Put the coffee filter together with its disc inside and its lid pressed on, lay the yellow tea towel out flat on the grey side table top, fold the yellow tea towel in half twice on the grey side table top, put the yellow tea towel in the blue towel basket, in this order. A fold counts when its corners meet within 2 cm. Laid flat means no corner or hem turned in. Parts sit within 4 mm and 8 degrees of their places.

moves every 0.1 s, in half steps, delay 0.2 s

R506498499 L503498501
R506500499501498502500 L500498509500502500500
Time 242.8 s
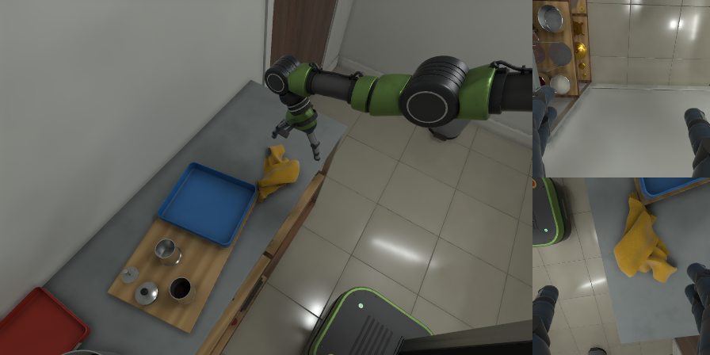C559 R531684392500600500419500559126t500425646i512574647m488574647e585598358 L474681148500600500581500441126t500575645i512426647m488426647e536623198

R504502500500494504500 L495496522501508502500t500499500i500501500m500501500
R504508500501486506500 L489498538501514502500t500497501i500502501m500502501
R503512501500480511500 L481500557501520502500t500493503i500505502m500505502
R504516500502472514500 L481502574503528501500t500498501i500502501m500502501
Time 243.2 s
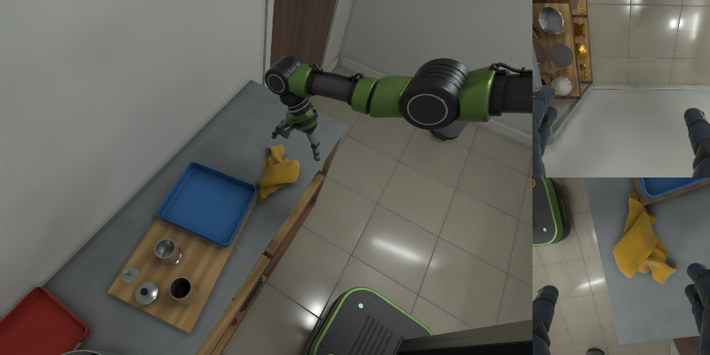C559 R531685392499600500418499557126t500425646i512574647m488574647e585599358 L473681150500600500580500439126t500575646i512427647m488427647e536623199

R508518499503468516500 L480502592503534503500t500496501i500504501m500504501
R512518497503462516500 L483502604503540503500t500501500i500499500m500499500
R515518495503460516500 L484502612503542503500t500494501i500505501m500505501
R521516493504460514500 L487500613503542501500t500502499i500498499m500498499
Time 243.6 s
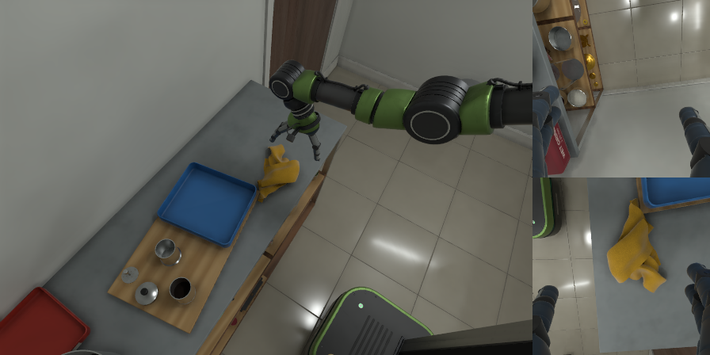C559 R531688392491600500410492543126t500425646i512574647m488574647e589606355 L469682163499600501568502427122t500570647i512430648m488430648e538626205

R525514491504460514500 L491498612503542501500t500494501i500505501m500505501
R529510487505460511500 L500498607503542501500t500502498i500499498m500499498
R534508487505460511500 L508498606503542503500t500497500i500502500m500502500
R539504485506460508500 L514498604503540503500t500490502i500508502m500508502
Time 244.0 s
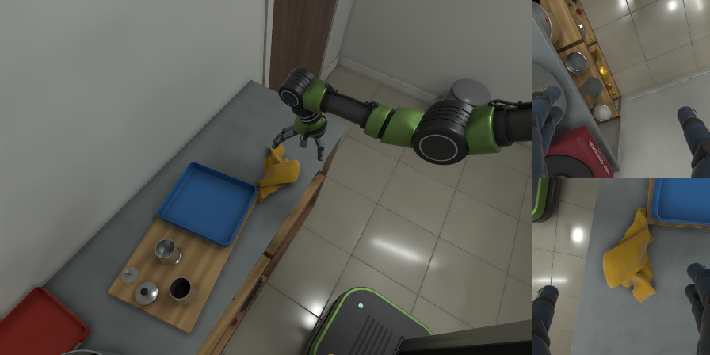C559 R533691391483599499403483520126t500425646i512574647m488574647e597616350 L466682182499600503548503412118t500567648i512432648m488432648e542630214

R544502485505460506500 L517496602501540502500t500500499i500501500m500501500
R546500481506460504500 L519494601501542502500t500495501i500504501m500504501
R550498480505460502500 L523492599501542502500t500505497i500497497m500497497
R556492477505460502500 L526492598503542501500t500501499i500498499m500498499
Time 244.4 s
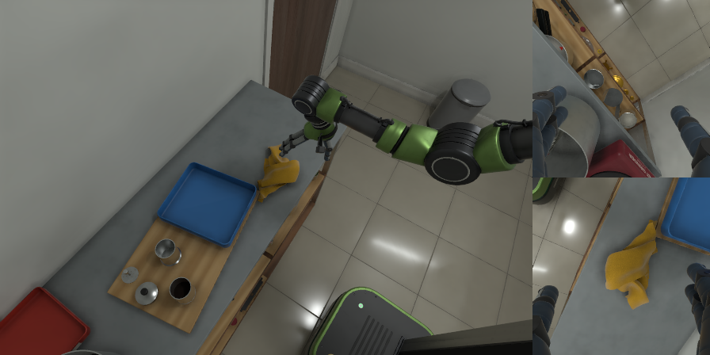C559 R539692389478598497402478496126t500425646i512574647m488574647e606625343 L468682200499600504525504403110t500563648i512436649m488436649e549634221

R561488479504462500500 L532490595500542500500t500492501i500505501m500505501
R565484479506462499500 L537490593500542500500t500501500i500499500m500499500
R569482478507462497500 L541488591500542500500t500496500i500504500m500504500
R573480476507462497500 L544488588500540500500t500504498i500499498m500499498
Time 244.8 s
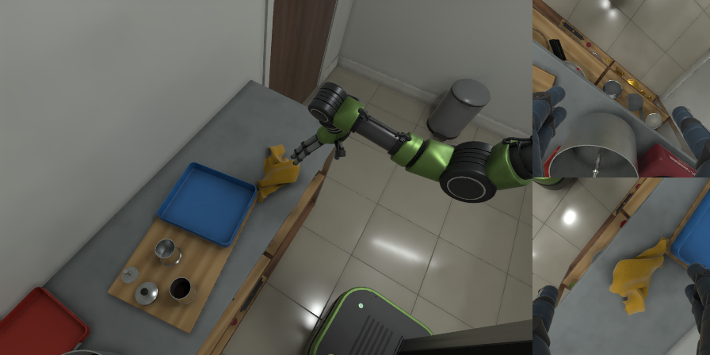C559 R549690385478598495406478472126t500425646i512574647m488574647e616632337 L472680217499600504500504400106t500560647i512437648m488437648e557637226

R574478475506464495500 L547486584500540500500t500498500i500501500m500501500
R576476475507464492500 L549484581500542500500t500489501i500507501m500507501
R579472476507466490500 L554484577500542500500t500499500i500501500m500501500
R581466475507466490500 L557484573498542501500t500495500i500505500m500505500
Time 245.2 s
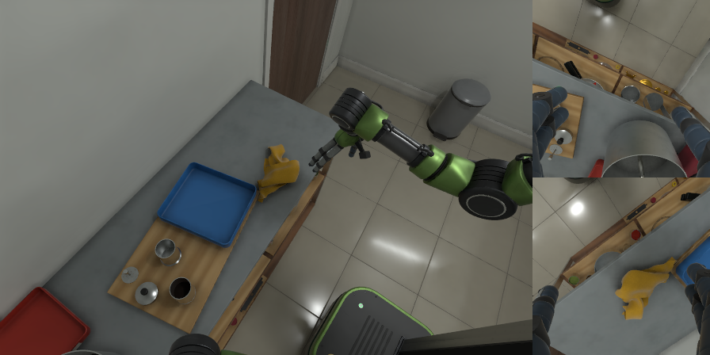C559 R561687381482598495415481451126t500425646i512574647m488574647e627638330 L480678232500600503475503403106t500561647i512438647m488438647e565640229

R583462474506466489500 L557484569498542501500t500503499i500498499m500498499
R587458474508468488500 L557480564498542501500t500497500i500502500m500502500
R589456473507468486500 L559478559498540501500t500504499i500497499m500497499
R585458475507472486500 L557478549498538501500t500500499i500501500m500501500
